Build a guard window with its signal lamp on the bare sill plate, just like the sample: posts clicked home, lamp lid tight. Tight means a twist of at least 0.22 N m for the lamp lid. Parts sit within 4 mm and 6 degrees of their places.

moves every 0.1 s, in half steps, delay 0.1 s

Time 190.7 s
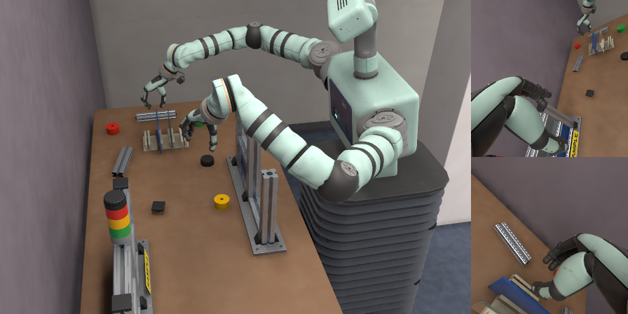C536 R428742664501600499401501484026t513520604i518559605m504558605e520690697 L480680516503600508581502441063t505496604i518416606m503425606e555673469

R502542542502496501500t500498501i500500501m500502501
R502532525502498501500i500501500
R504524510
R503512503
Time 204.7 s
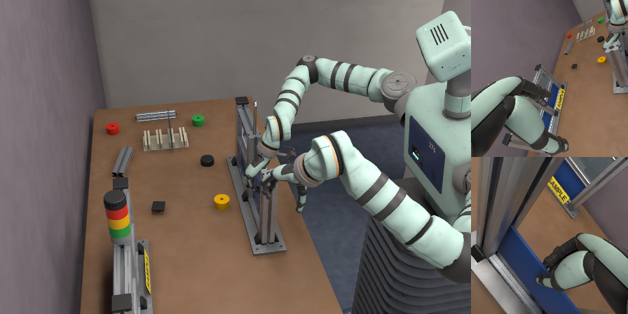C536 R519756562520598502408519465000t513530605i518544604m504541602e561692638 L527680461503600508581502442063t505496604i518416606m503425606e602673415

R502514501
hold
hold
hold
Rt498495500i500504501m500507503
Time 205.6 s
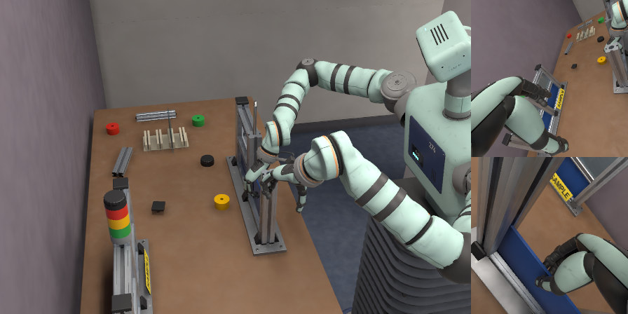C536 R519759562520598502408519465008t513527604i517547603m504546602e561694637 L527680461503600508581502442063t505496604i518416606m503425606e602673415

R504498502t498495500i501506501m500507502
Ri501507501m500507502
Rt499500500i501506502m500506502
hold
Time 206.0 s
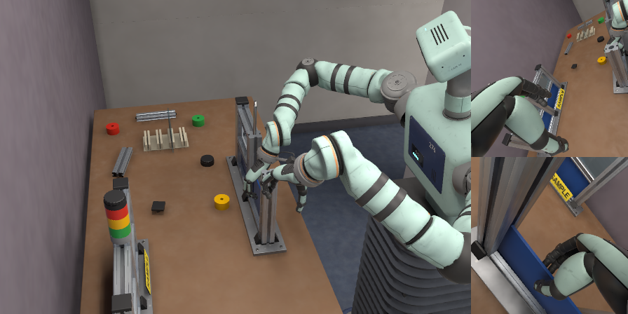C536 R519759563520598502408519465020t511522604i518555605m504554604e561694638 L527680461503600508581502442063t505496604i518416606m503425606e602673415

hold
R502478501t502495500i500505500m500506500
R502458501t502489500i500510500m500512500
R501444498500502500500t502484500i500515500m500516500
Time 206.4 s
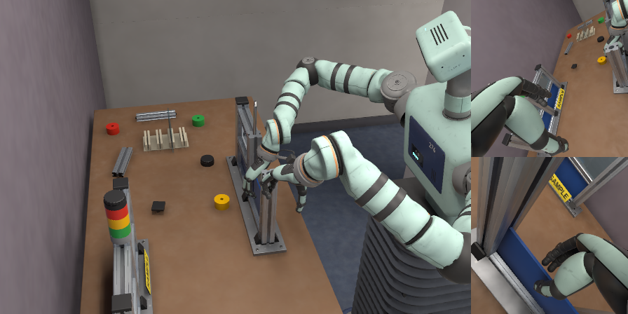C536 R519755563520598502408519465030t512518604i518561606m504560605e561691638 L527680461503600508581502442063t505496604i518416606m503425606e602673415

R498432499500506500500t501484500i500516500m500516500
R492412499499520502500
R484396497500534504500
R476392496502542505500
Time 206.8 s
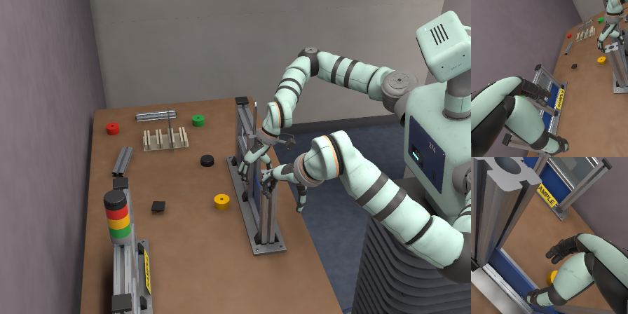C536 R516736562518598499404517479060t513503604i518576606m504576605e561682637 L527680461503600508581502442063t505496604i518416606m503425606e602673415

R470392494502544505500
R469398496500542504500
R471412501500536504500
R478434501503528503500
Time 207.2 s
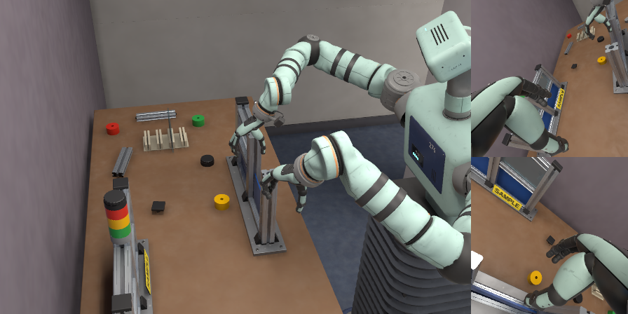C536 R509715561513599494401514510062t513502604i518576606m504576605e558670631 L527680461503600508581502442063t505496604i518416606m503425606e602673415

R486456498503522503500
R494476499
hold
R502496501500500500500
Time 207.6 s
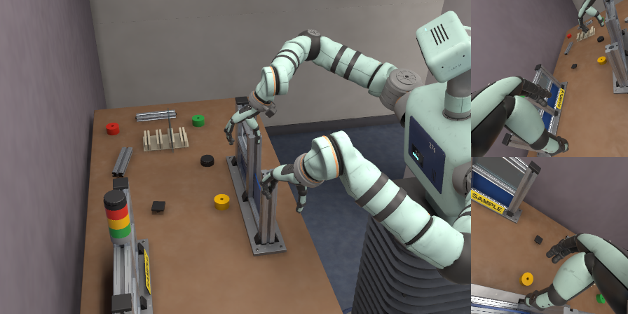C536 R507709561512599494403513520062t513502604i518576606m504576605e557666628 L527680461503600508581502442063t505496604i518416606m503425606e602673415

hold
hold
B501496500
B504488500
B507480500
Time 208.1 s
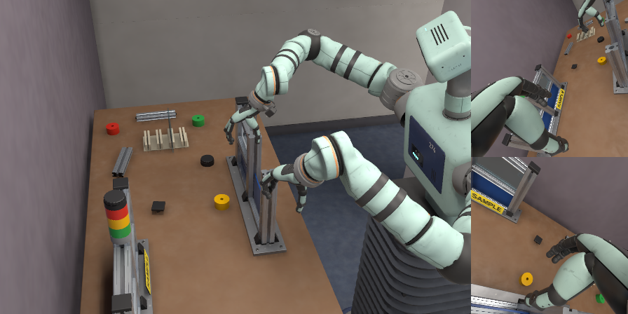C536 R506709562511599494403512520062t513502604i518576606m504576605e556666630 L526680462503600508581502442063t505496604i518416606m503425606e601673417

B509472499
B511464499
B514456499
B516450499
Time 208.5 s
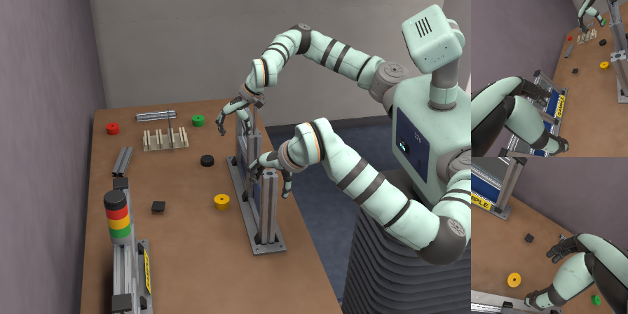C536 R498709577512599494403513520062t513502604i518576606m504576605e549666645 L518680478503600508581502442063t505496604i518416606m503425606e592672431

B517446499
B519442499
B520438499
B520436498
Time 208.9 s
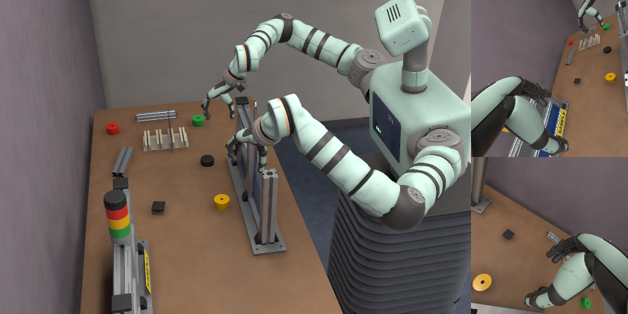C536 R485709601512599494403513520062t513502604i518576606m504576605e536666668 L505680502503600508581502441063t505496604i518416606m503425606e579673455

B521435498
B521435499
B520435499
B520438499
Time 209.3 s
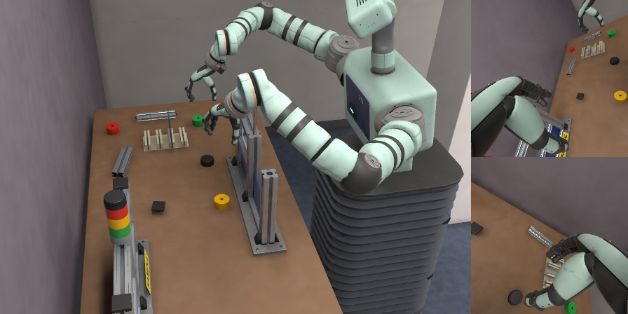C536 R471709629512599494403513521062t513502604i518576606m504576605e522666695 L490680529504600508581502441063t505496604i518416606m503425606e565673482

B519442499
B517447498
B515452499
B513458499
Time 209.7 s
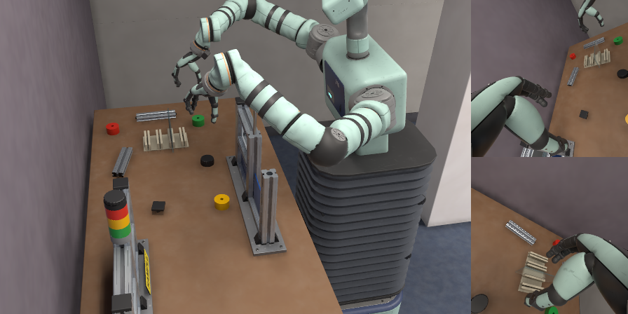C536 R459709652512599493403513521062t513502604i518576606m504576605e510666718 L477680553504600508581501441063t505496604i518416606m503425606e552672504

B511465499
B509472499
R504496495 B506480500
B504489500
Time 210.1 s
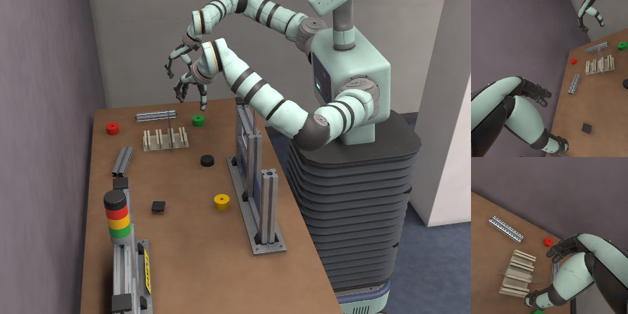C536 R452709665512599493403513521062t513502604i518576606m504576605e504666730 L471680565504600507580501441063t505496604i518416606m503425606e546673516

hold
hold
hold
hold
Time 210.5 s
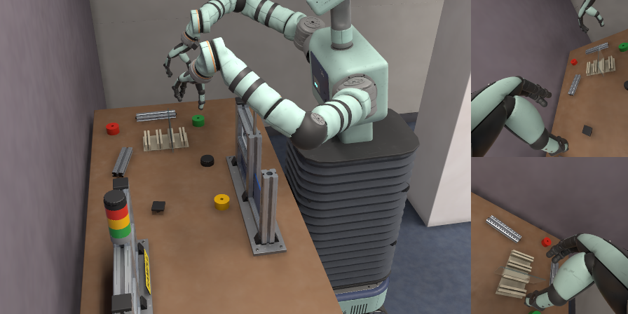C536 R452709665511599494403513521062t513502604i518576606m504576605e504666731 L471680564503600508580502441063t505496604i518416606m503425606e545672517

hold
hold
R501508503e494510498 L499508502e496512500
R501524498e492524499 L501526498e490528498
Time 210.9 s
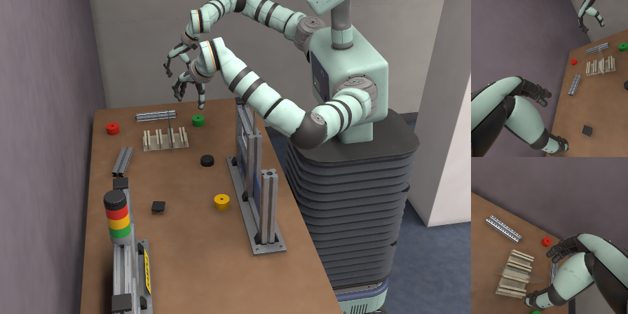C536 R452710665512599494403513522062t513502604i518576606m504576605e504667731 L470681565503600508580502441063t505496604i518416606m503425606e545673517

R499540497501500498500e487540499 L499542497501500498500e487544495
R498550499e485548500 L498550499e485552494
R500552500e486550503 L499552502e489556491
R504544502e488546503 L504544502e491550492
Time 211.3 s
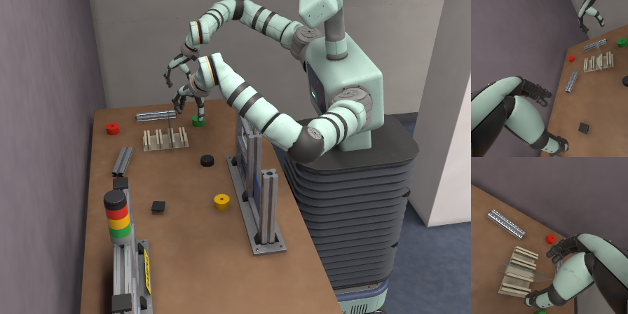C536 R451722665513599494403514522062t513502604i518576606m504576605e501676732 L469693565504600508580501441063t505496604i518416606m503425606e543684515

R506530502e490536504 L508530501e492538494
R507518503499500502500e492528503 L510516502e491528496
R508504501e493522501 L508504501499500502500e487524499
L504494502e491514501
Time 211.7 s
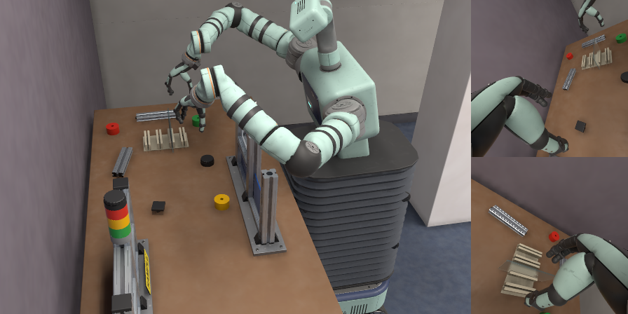C536 R452727665512599494403513521062t513502604i518576606m504576605e500683733 L471698565504600508581502441063t505496604i518416606m503425606e542691513

Le495502502
R504496502 L504496502
hold
R502498501
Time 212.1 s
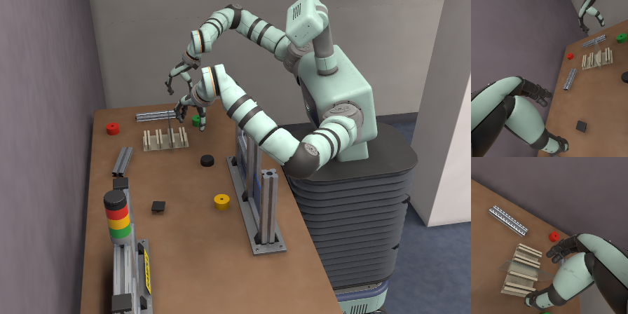C536 R452726665512599494403513521062t513502604i518576606m504576605e500683733 L471697565503600508581502441063t505496604i518416606m503425606e542691513

R491502511500506500500 L502500501
R476504527501516503500
R462510545503526503500
R451516560503534503500
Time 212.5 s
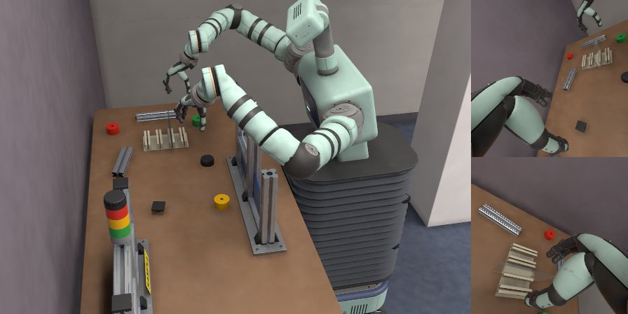C536 R447728670510599493406512533062t513502604i518576606m504576605e500684734 L471697565504600508581502441063t505496604i518416606m503425606e542691513

R442528575503542503500
R435540587505548504500
R436554595507552505500
R440564596507554505500
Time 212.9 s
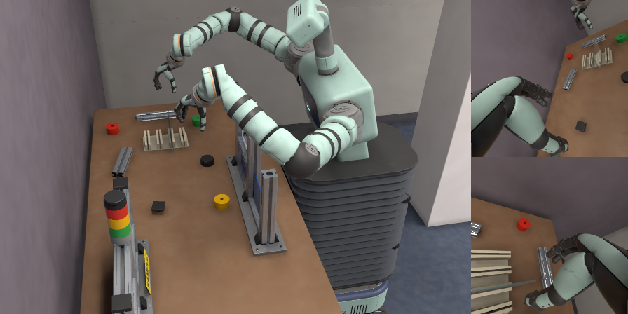C536 R432737689506600493423509564062t513502604i518576606m504576605e499688734 L471697565503600508581502441063t505496604i518416606m503425606e542691513

R447574595507554505500
R454580593507554505500
R463582587507550505500
R472580575507546503500
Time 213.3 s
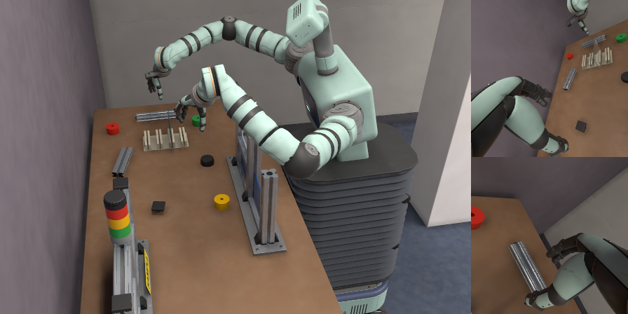C536 R421755709502600496454504589062t513502604i518576606m504576605e494697730 L471697565503600508581502441063t505496604i518416606m503425606e542691513

R481572559507540503500
R492560544506532502500
R499546528504522502500
R501532513502512501500
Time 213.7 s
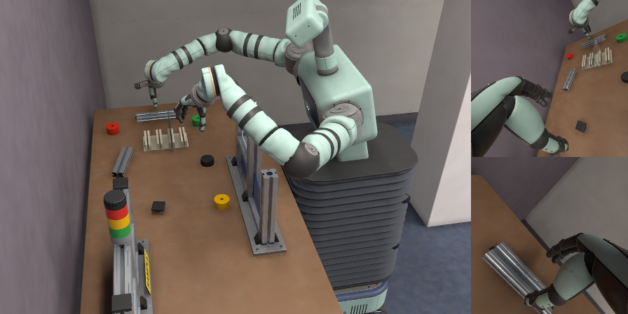C536 R418769720501600499478501598062t513502604i518576606m504576605e491705725 L471697565504600508581502441063t505496604i518416606m503425606e542691513

R502518505
hold
hold
R505508498501506503500
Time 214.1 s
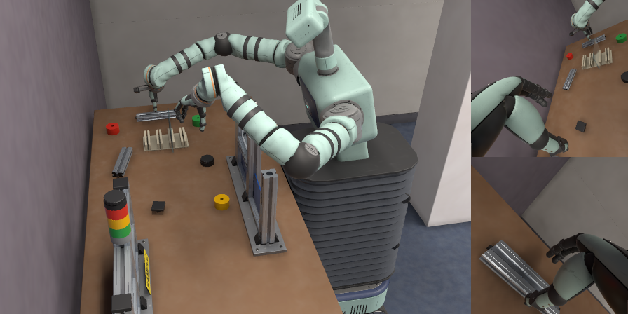C536 R418771720501600500480501598062t513502604i518576606m504576605e490707724 L471697565504600508581502441063t505496604i518416606m503425606e542691513

R507522494501510503500
R504532495500508500500
R503534497
R504532500
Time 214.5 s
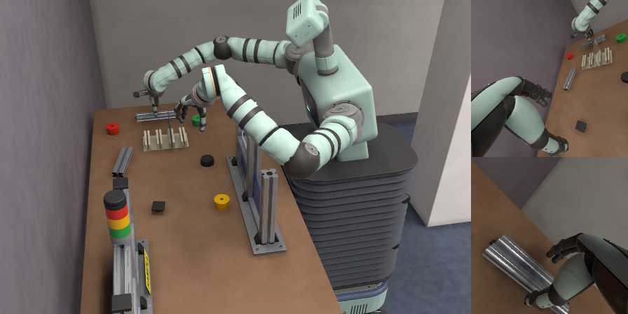C536 R418778720500600500485500599062t513502604i518576606m504576605e489711722 L471697565504600508581502441063t505496604i518416606m503425606e542691513

R504526500e496516483
R504512500
hold
R504498500
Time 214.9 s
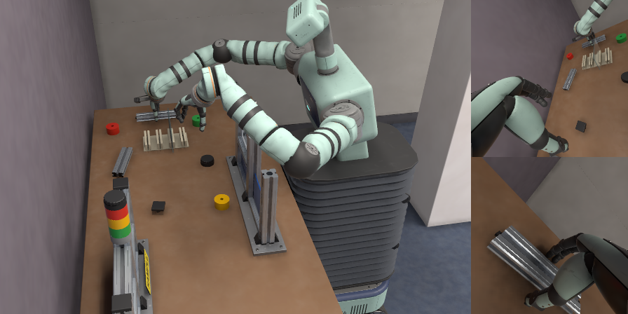C536 R418782719500600500485500599062t513502604i518576606m504576605e489713720 L471697565504600508581502441063t505496604i518416606m503425606e542691513

hold
Rt501509500i500494500m500494500
Rt503522501i500482500m500486501
Rt502523501i502488502m499488502
Rt502522500i501488501m499487501
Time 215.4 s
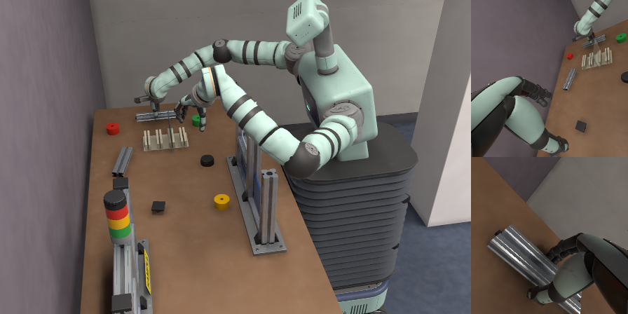C536 R418783719500600500485500599037t514516605i518565606m503566606e489713721 L471697565504600508581502441063t505496604i518416606m503425606e542691513

Rt502524497i501488500m500486499
Rt502530493i500484498m500484497
Rt501531492m500485497
Rt500531492
Rt499531492
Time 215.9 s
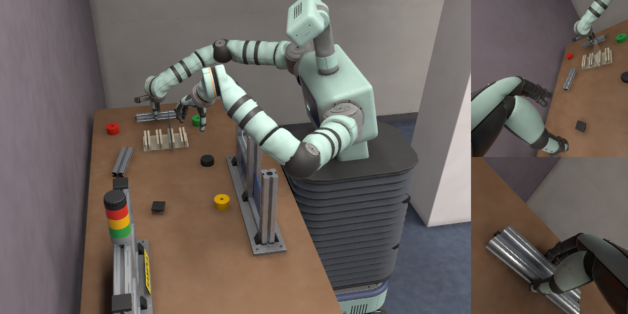C536 R418782719500600500485500599035t514518607i520565608m502566608e489712721 L471697565504600508581502441063t505496604i518416606m503425606e542691513

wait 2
R504480500
R503458497500498500500
R500438489500486500500
R499426476500474500500
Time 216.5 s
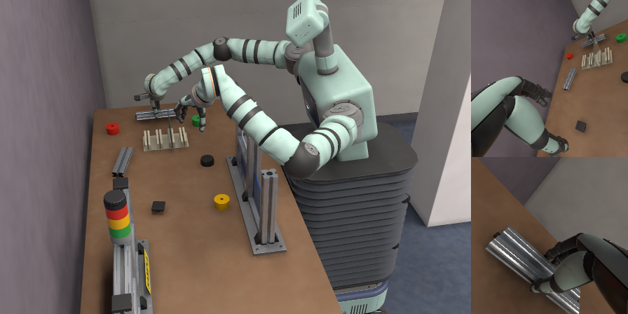C536 R418777719500600500483500599035t513518607i520565608m502566608e490708723 L470697565504600508581502441063t505496604i518416606m503425606e542691513

R499412456500464500500
R501404437501458498500
R504402424501454498500
R507402416501452498500
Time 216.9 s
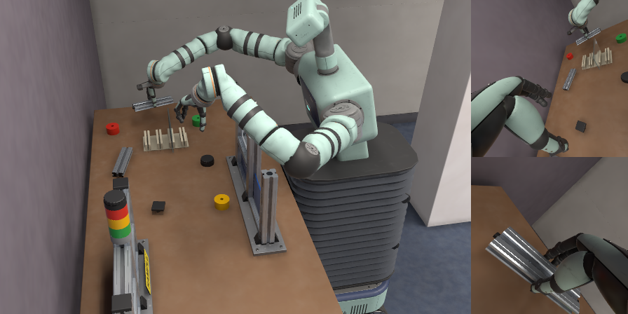C536 R418758707500600500455500589035t512518607i520565608m502566608e492698726 L471697565504600508581502441063t505496604i518416606m503425606e542691513

R511404411502452496500
R516406407502452496500
R524410404501450498500e497460477
R532412405501450498500
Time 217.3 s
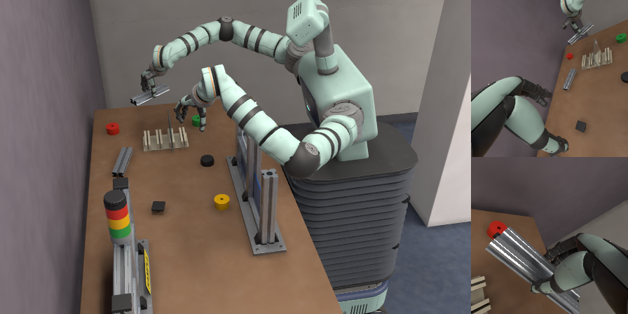C536 R421738687502600502426499567035t512518607i520565608m502566608e493688724 L471697565504600508581502441063t505496604i518416606m503425606e542691513

R539414408501452498500
R546416413501452498500
R550426428501456498500
R554440445500464500500
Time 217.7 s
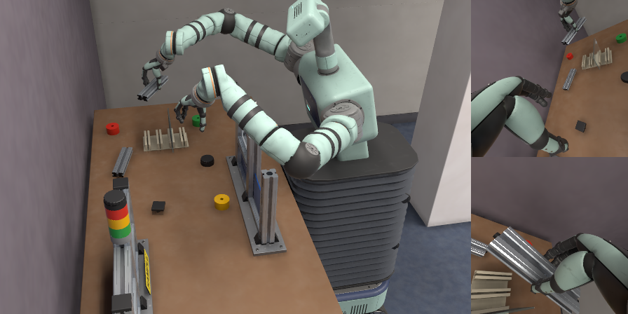C536 R430720668501600505406499535035t512518607i520565608m502566608e494681721 L471697565504600508581502441063t505496604i518416606m503425606e542691513

R548456459498472499500
R535468474499478497500
R521482487501488498500
R508492497500496500500
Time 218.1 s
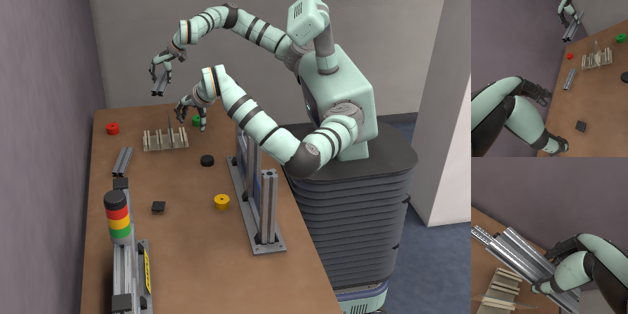C536 R439711660500600505401499516035t512518607i521565608m502566608e495678722 L471697565504600508581502441063t505496604i518416606m503425606e542691513

hold
hold
hold
B498504500
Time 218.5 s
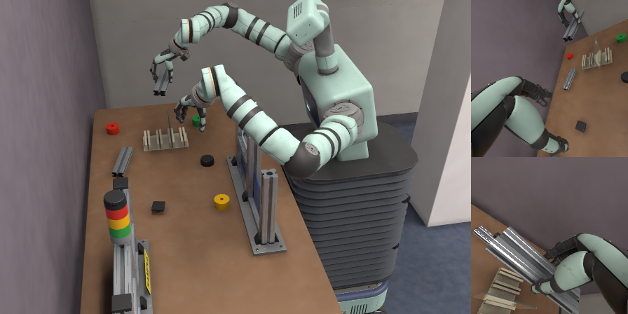C536 R439711659500600505401500515035t512518607i521565608m502566608e495678722 L471697565504600508581502441063t505496604i518416606m503425606e542691513

B496512500
B493522500
B489530500
B486538500
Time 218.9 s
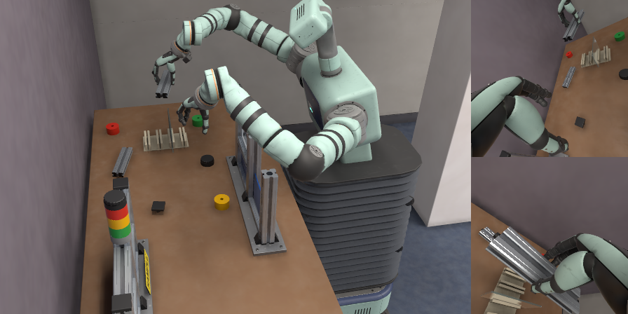C536 R443712652501600505401500515035t512518607i521565608m502566608e500678713 L475697557504600507581501441063t505496604i518416606m503425606e547691505

B484545500
B482550500
B480555500
B479560500
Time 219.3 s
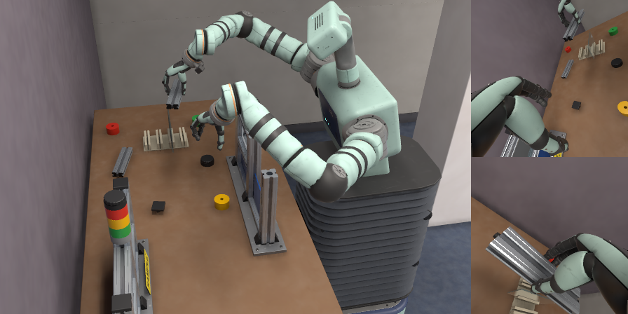C536 R455711632500600505401500515035t512518607i521565608m502566608e511678693 L487697537504600507581501441063t505496604i518416606m503425606e559691485

B478562500
B478564500
B477564500
B478562500
